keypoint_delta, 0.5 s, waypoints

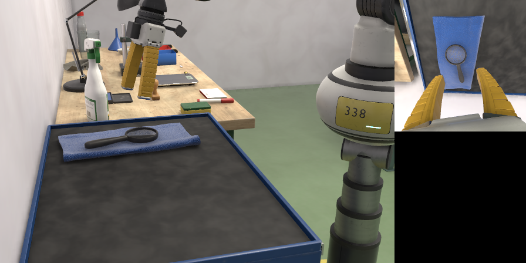R -150 288 1036, -23 96 -13, 51 1 -86, 80. Camera 421, 0 35 94, 100 0 0

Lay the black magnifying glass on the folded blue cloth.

R503495501502500496498500504
